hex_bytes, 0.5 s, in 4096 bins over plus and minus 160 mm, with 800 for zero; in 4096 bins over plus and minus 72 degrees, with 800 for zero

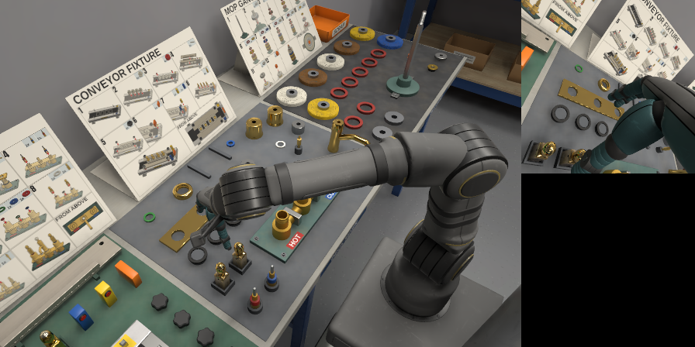R -88 586 433, 0 100 0, -52 0 85, 81, tips 13 -10 103, 18 89 104, 3 90 105. Base. Camera 779, 0 72 69, 100 1 0

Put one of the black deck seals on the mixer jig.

8017FC9D2800800800000800800800800800800800800800800800800
